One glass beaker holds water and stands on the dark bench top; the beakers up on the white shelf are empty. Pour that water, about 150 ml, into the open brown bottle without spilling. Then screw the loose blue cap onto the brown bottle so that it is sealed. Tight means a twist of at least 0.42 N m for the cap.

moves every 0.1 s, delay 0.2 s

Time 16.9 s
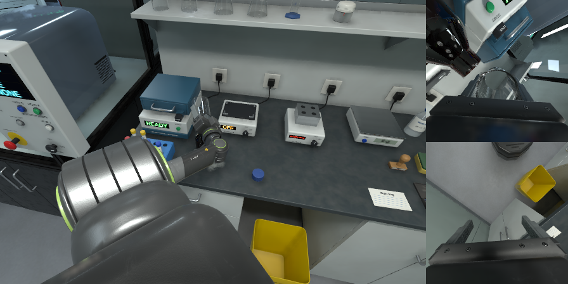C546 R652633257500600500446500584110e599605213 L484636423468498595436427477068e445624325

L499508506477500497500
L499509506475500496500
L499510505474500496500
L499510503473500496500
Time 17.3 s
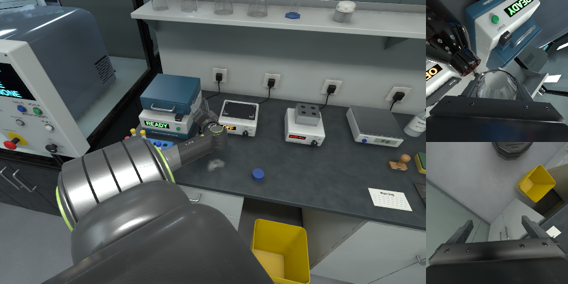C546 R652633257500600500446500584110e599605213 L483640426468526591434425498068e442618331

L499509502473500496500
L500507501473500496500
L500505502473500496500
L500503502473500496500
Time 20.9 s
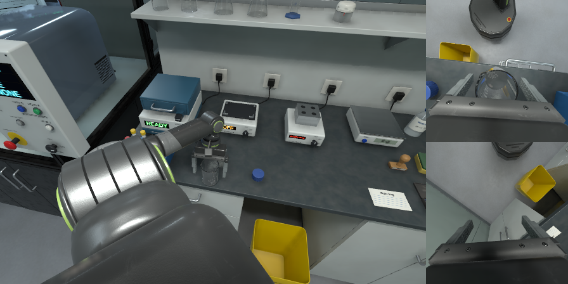C546 R652633257500600500446500584110e599605213 L493673372495596474402500519105e440612338

L501479503
L503470505
L509465509501498500500
L517466513502496501500
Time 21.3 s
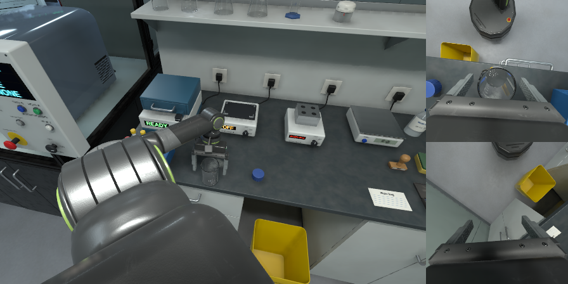C546 R652633257500600500446500584110e599605213 L494669373495597474402500519105e440609340

L531473516503492501500
L543483518505487501490
L551497514507480502500
L553509508508476503476
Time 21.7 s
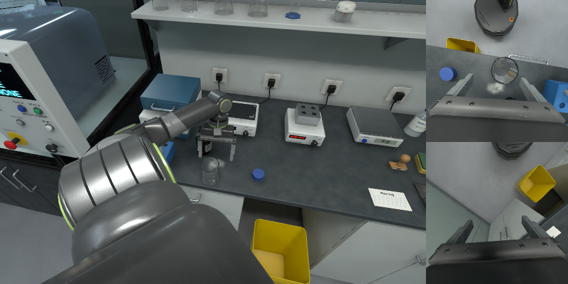C546 R652633257500600500446500584110e600605213 L502655379496597477401499512105e446605346

L552518499509473502500
L549524490510471502486
L544526484510473501500
L538523482509477500500
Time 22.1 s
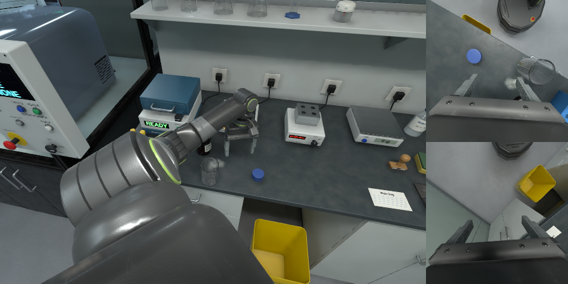C546 R651633257500600500446500584110e599605212 L524658383499599487403496477081e467612345

L525516485506484500500
R499499499 L514508490504491500500
L505502495502496500500
L501500498
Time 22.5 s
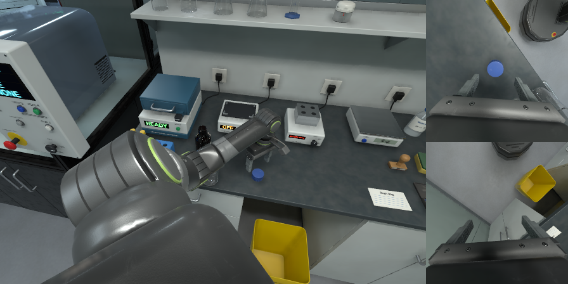C546 R651633257500600500446500584110e599605213 L541668377500600498416499445080e481621335

L499499499
hold
L499500498500500500503
L499504499
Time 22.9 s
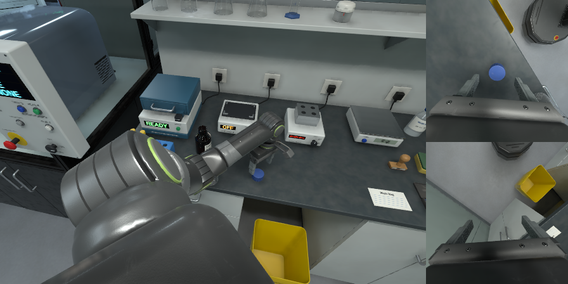C546 R651633257500600500446500584110e599605213 L542669376500600500418500442080e482622334

L499509499500500500492
L499517499
L498524499500500500487
L498523498
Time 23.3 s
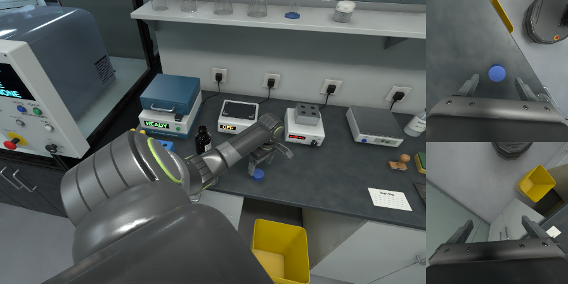C546 R651633257500600500446500584110e599605213 L542671376500600500418500442083e482622333

L499519498
L499512499
L499506499
hold
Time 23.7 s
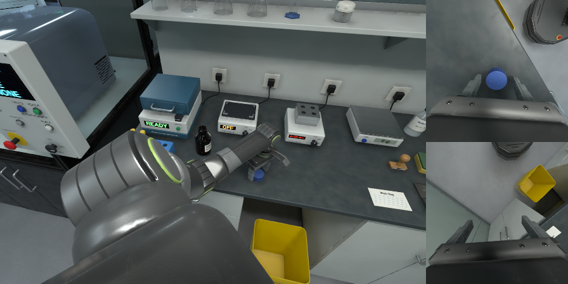C546 R651633257500600500446500584110e599605213 L542681376500600499418499442070e484624331

hold
L500499499501500500460
L500499499501500500460
L499499498500500500460
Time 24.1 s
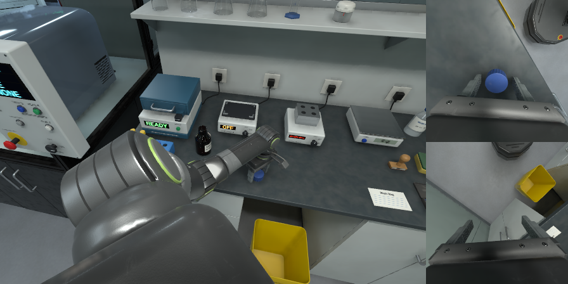C546 R651633257500600500446500584110e599605213 L542683376500600499418499442070e484624330

hold
L499498499500500500460
L499498499500500500460
L500497499500500500490
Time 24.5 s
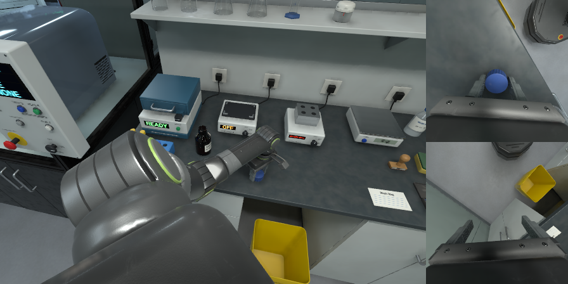C546 R651633257500600500446500584110e599605213 L542683376500600500418500442046e484624330

L500492499500500500490
L500485499500500499490
L499482499
L499483498500500500500
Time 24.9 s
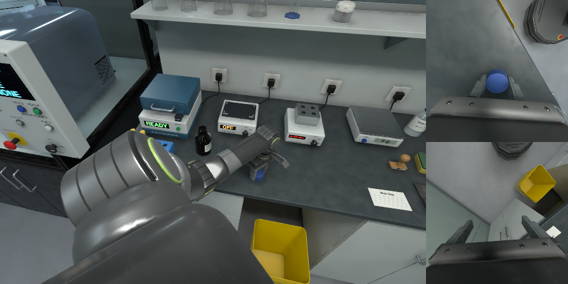C546 R651633257500600500446500584110e599605213 L542682376499600500418499442045e484624330

L499489498
hold
hold
hold
